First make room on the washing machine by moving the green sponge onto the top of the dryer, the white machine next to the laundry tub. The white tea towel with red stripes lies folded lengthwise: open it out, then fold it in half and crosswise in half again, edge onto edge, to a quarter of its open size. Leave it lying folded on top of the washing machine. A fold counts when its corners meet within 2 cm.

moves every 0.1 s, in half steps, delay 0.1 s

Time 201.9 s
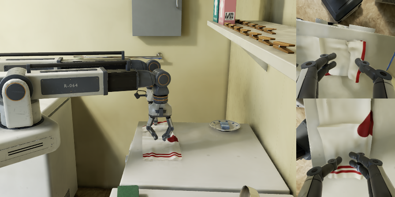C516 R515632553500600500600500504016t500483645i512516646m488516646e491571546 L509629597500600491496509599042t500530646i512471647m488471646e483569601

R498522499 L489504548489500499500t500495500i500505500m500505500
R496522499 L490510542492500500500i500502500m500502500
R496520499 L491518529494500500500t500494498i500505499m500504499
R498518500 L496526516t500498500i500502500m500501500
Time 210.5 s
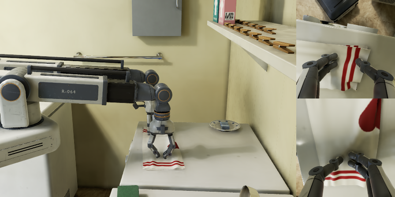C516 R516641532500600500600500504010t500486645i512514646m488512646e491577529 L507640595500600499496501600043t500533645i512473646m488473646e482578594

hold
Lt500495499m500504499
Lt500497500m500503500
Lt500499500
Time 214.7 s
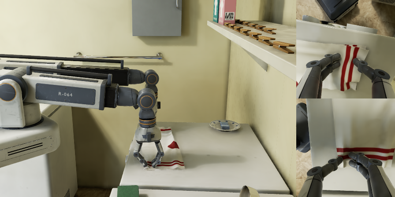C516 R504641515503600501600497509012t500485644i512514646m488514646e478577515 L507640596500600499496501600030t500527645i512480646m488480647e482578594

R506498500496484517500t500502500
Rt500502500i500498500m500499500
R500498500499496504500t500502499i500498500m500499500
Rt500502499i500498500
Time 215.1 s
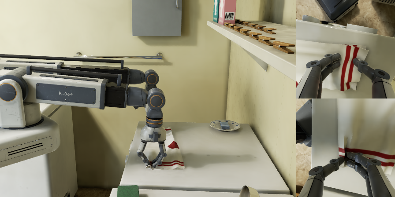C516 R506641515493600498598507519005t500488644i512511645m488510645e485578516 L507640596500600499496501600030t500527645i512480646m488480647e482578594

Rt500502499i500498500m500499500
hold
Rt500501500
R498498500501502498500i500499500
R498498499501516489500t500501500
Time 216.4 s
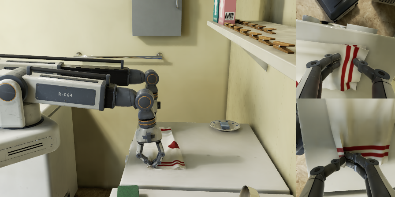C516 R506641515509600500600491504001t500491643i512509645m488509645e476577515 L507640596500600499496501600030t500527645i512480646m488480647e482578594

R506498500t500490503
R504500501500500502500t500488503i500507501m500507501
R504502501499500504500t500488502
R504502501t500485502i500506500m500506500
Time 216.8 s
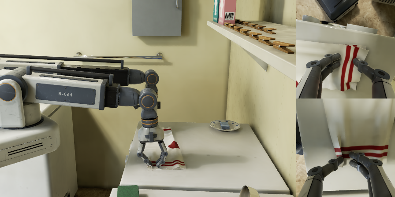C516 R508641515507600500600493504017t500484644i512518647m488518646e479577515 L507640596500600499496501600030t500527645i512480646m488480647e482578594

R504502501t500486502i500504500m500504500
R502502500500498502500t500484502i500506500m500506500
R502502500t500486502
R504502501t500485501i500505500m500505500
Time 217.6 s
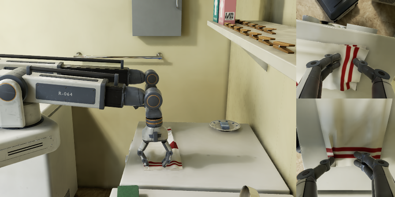C516 R510641515504600500600496504048t500464645i512529647m488528647e482577515 L507640596500600499496501600030t500527645i512480646m488480647e482578594

R502504501t500491500i500505500m500505500
R502504500500500500500m500504500
R502502500t500492500i500505500m500505500
R504502501t500495501
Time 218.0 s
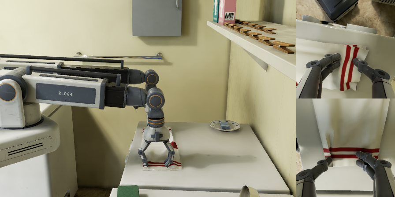C516 R512641515503600500600497504059t500457645i512533647m488533647e484577515 L507640596500600499496501600030t500527645i512480646m488480647e482578594

R504502501t500495501i500506500m500505500
R504502501m500504500
R504502501500500500500t500496500i500505500m500506500
R504502501t500498500i500504500m500504500
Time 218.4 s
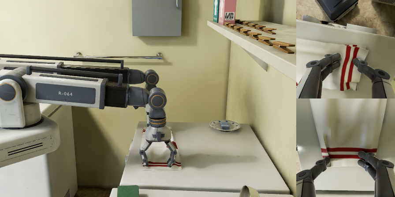C516 R513641515503600500600497504069t500452646i512539647m488538647e486577515 L507640596500600499496501600030t500527645i512480646m488480647e482578594

Rt500500499
R500502500t500503500i500497500m500497500
Rt500508500i500493499m500493499
Rt500509500
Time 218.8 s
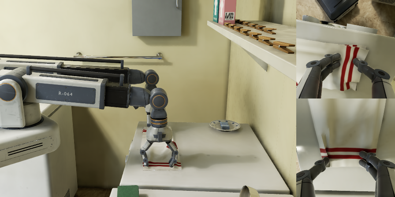C516 R513641515502600500600498504072t500451645i512540647m488540647e487577515 L507640596500600499496501600030t500527645i512480646m488480647e482578594

Rt500509500i500494499m500494499
Ri500496500m500496500
Rt500505500i500497500
Rm500498501
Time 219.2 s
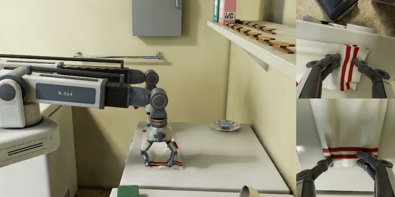C516 R513641515502600500600498504057t500459645i512533646m488533646e487577515 L507640596500600499496501600030t500527645i512480646m488480647e482578594

R500500502500500502500t500502501
R502498501499500511500
R502496501500500515500
R498494500500500515500t500498500i500504500m500505500
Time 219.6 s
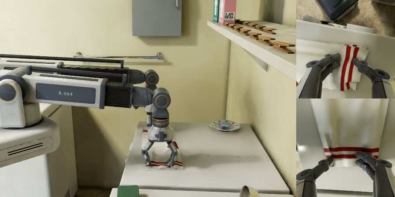C516 R514641515497600500600503504055t500460645i512532646m488532646e489577515 L507640596500600499496501600030t500527645i512480646m488480647e482578594

R494496500t500496500i500509501m500510501
R492498500499500504500t500492500i500514501m500514501
Rm500514500
Ri500510500m500513500
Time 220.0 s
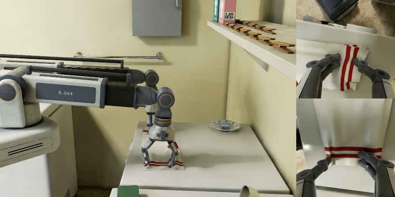C516 R513640515492600499600508504071t500454646i512542647m488542647e493577516 L507640596500600499496501600030t500527645i512480646m488480647e482578594

R498500500i500508499m500510499
hold
hold
hold
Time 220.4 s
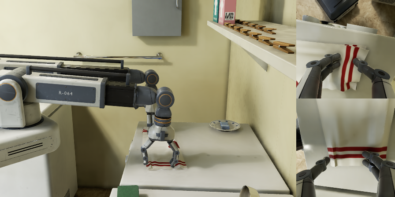C516 R513640515492600499600508504080t500453646i512549646m488550646e492577516 L507640596500600499496501600030t500527645i512480646m488480647e482578594

R500502500500500494500t500501500i500499501m500499501
R500504502501500489500t500503500i500497501m500497501
R498504500501500487500t500506500i500494501m500494501
R498504500499500490500t500502500i500495500
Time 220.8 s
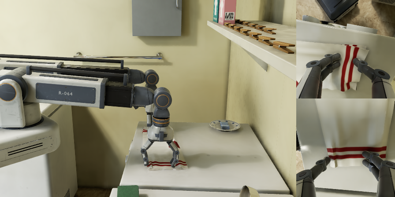C516 R513641515497600500600503504077t500454646i512548647m488549646e490577516 L507640596500600499496501600030t500527645i512480646m488480647e482578594

R500502500m500495500
R502500501t500501500i500497500
R504500501500500502500t500505500i500495500m500494500
Rt500507500i500494500m500494500
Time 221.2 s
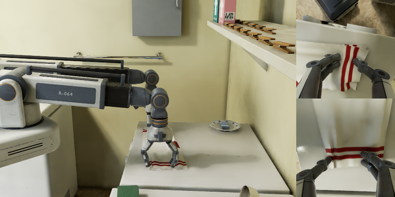C516 R514641515501600500600499504070t500457646i512543647m488545646e488577516 L507640596500600499496501600030t500527645i512480646m488480647e482578594

R500500500500500500500t500507500i500494500m500493500
R500502500501500496500t500505499i500494500m500494500
Rt500501500i500498500m500497500
R504500501t500497500i500502500m500501500
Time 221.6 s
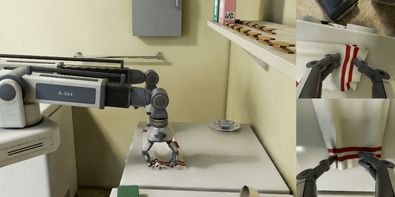C516 R514641515503600500600497504059t500463645i512538646m488539646e488577516 L507640596500600499496501600030t500527645i512480646m488480647e482578594

R506500500t500490500i500508500m500507500
R506500500t500495500i500504500m500503500
R506500500t500488500i500509500m500510500
R506500500t500493500i500505500m500505500
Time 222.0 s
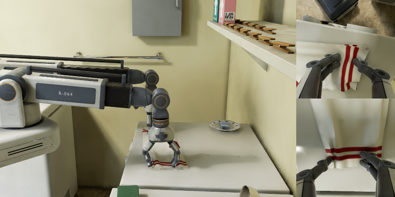C516 R515641515502600500600498504069t500457645i512542647m488543646e489577515 L507640596500600499496501600030t500527645i512480646m488480647e482578594

R506500500t500487500i500511500m500512500
R506500500t500492500i500504500m500508500
R506500500t500488500i500507500m500512500
R504500501i500503500
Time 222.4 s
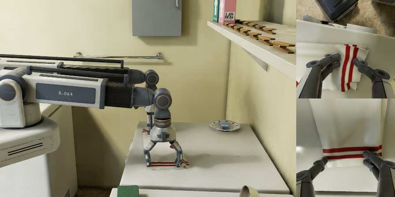C516 R517641515502600500600498504088t500446645i512550647m488552647e490578515 L507640596500600499496501600030t500527645i512480646m488480647e482578594

R504500501t500490499i500506500m500510499
R504500501i500504500
R506500500t500492499i500506500m500503500
R506500500t500494499i500505500m500499500
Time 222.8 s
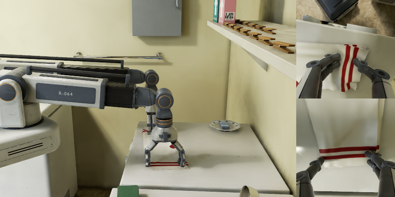C516 R518642515502600500600498504104t500437645i512555647m488562646e492578516 L507640596500600499496501600030t500527645i512480646m488480647e482578594

R504500501t500494499i500507500m500499501
R504500501t500495499i500508499m500501500
R504500501t500494499i500509499m500504500
R506498500i500510499m500505500
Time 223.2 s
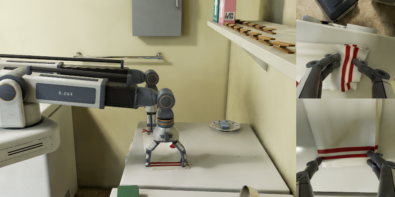C516 R520642515502600500600498504113t500431644i512561647m488562647e493578516 L507640596500600499496501600030t500527645i512480646m488480647e482578594

R506498500t500495500i500512498m500507500
R506498500t500500502i500509499m500506500
R506498500i500508499m500506500
R506498500i500502500m500506499
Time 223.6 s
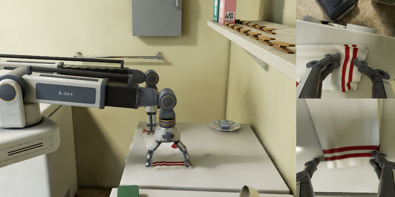C516 R521642515503600500600497504126t500427645i512573646m488570646e495578516 L507640596500600499496501600030t500527645i512480647m488480647e482578594

R504498501t500500501i500501500m500506499
R504498501t500497501i500500501m500506499
R506498500500500500500m500505500
R506498500i500500501m500500501
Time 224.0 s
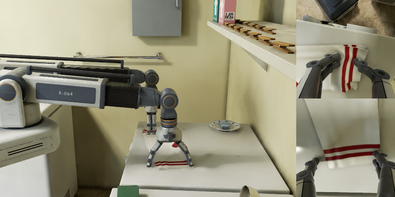C516 R522642515502600500600498504126t500425645i512575646m488577645e496578516 L507640596500600499496501600030t500527645i512480647m488480647e482578594

Rm500497501
R500498500500500500500m500496501
R498500500
Rm500498501
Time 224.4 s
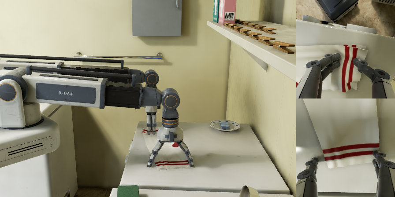C516 R523642515502600500600498504126t500423645i512574647m488575646e497578516 L507640596500600499496501600030t500527645i512480647m488480647e482578594

Rm500497501
R498498500t500502500
Lt500499500i500501500m500501500
R498490500 Lt500496499i500504499m500504499
R498482500t500502501 Lt500493498i500506498m500506498
R498470500t500501500 L498500499
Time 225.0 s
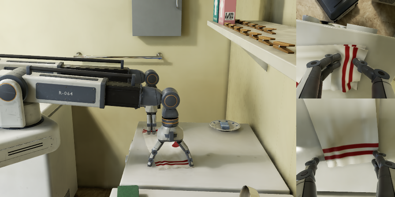C516 R523641516502600500600498504126t500425645i512574647m488573647e497577516 L507641596500600499496501600026t500525644i512481646m488481646e482578594

R499462502t500505500i500496500m500496500 L497500497t500495499i500504499m500504499
R499464511500504500500t500511500i500488500m500489500 L499498494t500497500i500503500
R499474519500510500500t500511500m500489500 L499498494i500503500m500502500
R498482525500514500500t500510499i500490499m500490499 L499498494t500498500i500503500m500502500
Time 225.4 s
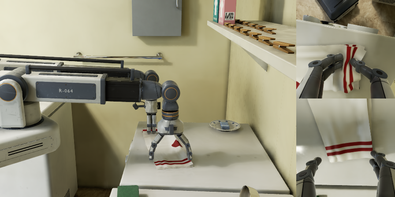C516 R523634517502600500600498502116t500433646i512566647m488566647e497572516 L507641595500600499496501600016t500519643i512486645m488486645e482578594

R499486529500516500500t500507499i500490499m500490499 L499498494t500497500m500502500
R500488531500516502500t500506500i500489500m500490500 L499498494498500500500i500502500m500502500
R500488531500516502500t500505500i500488500m500489500 L499498494i500502500m500502500
R499488529500516500500t500506500i500488500m500488500 L499498494t500498500i500503500m500502500
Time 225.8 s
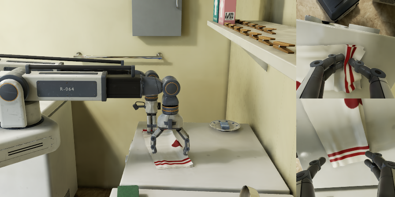C516 R524632523501600500600499491094t500442645i512554647m488554647e497570521 L507641594499600498496502600010t500516643i512489645m488489645e482578593

R499486529500516500500t500507500i500488500m500489500 L498498492498500500500t500498500m500502500
R499486529500518500500t500508500i500488500m500488500 Lt500498500m500502500
R500486531500518500500t500508500i500488500m500488500 Lt500498500i500502500m500502500
R500488531500516502500t500509500i500488500m500488500 Lt500498500m500502500
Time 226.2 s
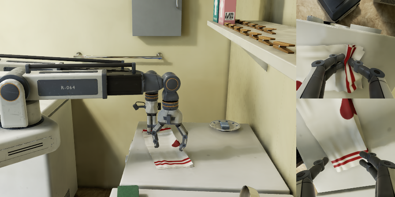C516 R524630529501600499598499478073t500450646i512540647m488540647e498568526 L507641592499600497496503600007t500515643i512491645m488491645e482578592

R499488529500516502500t500509500i500488500m500488500 Lt500498500i500502500m500502500
R500488531502516500500t500509500i500489500m500489500 Lt500498500i500503500m500502500
R499488529502516500500t500511500i500495500m500495500 Lt500498500m500502500
R500490523500512500500t500512500i500495500m500495500 Lt500498500i500503499m500503500
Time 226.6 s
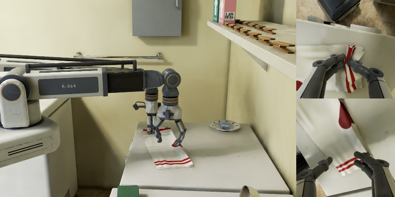C516 R524628536500600500594500466047t500462646i512526647m488526647e499566532 L507641592499600497496503600002t500512643i512493645m488493645e482578592

R498490517500508500500t500512500 Lt500497500i500503499
R499494511500506500500t500501500
Rt500504499i500495499m500495499 Li500503499m500503499
R498498500500500500500t500501500i500499500m500499500 Lt500497499
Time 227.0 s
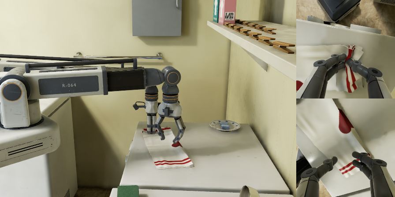C516 R524627539500600500592500461036t500470646i512523647m488524647e499566535 L507641592499600497496503600000t500511643i512494645m488494645e482578592

Rt500506499i500498499m500497499
Rt500503500i500502500m500502500
Ri500499500m500500499
R499496502500502500500t500503501m500499501
R500496515500510500500t500501500i500499500m500499500 L498498500495500497500
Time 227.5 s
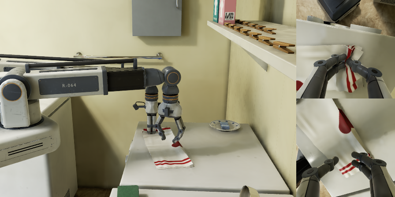C516 R524627539500600500592500462030t500475645i512522646m488522646e499566535 L507641592499600497496503600000t500510643i512495645m488495645e482578592

R501496535500520500500t500505499i500497500m500496500 L498496500491500496500
R501496562500534500500t500501500i500499500m500499500 L497494503484500494500
R502496582500544500500t500504499i500497499m500497499 L497494503477498491500
R503496594500552500500t500501500i500499500m500499500 L497494505475498492500
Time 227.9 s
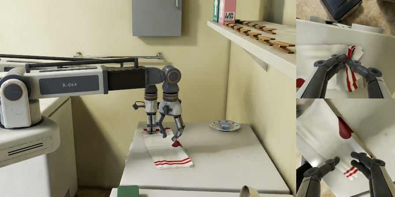C516 R525627548500600500584500445025t500478645i512520646m488520646e500566544 L507640592502599489496511599000t500510643i512495645m488495645e480578598

R504496596500554500500i500501500m500501500 L497492503475500492500
R501498593502554500500t500499501 L499492502477500491500
R500500589502552500500i500501501 L498494500480500493500
R498504581500546500500 L496496501486500495500
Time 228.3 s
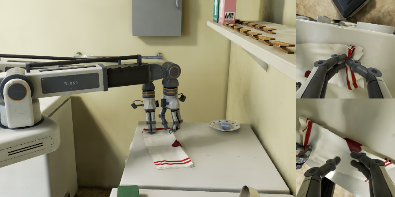C516 R526627565500600500561500421024t500479645i512520646m488520646e502566557 L507640593508596474497526596000t500510643i512495645m488495645e477579604

R496510575500542500500 L496498501493500498500
R493514570502540500500
R492514568502538500500
R492514566500538500500
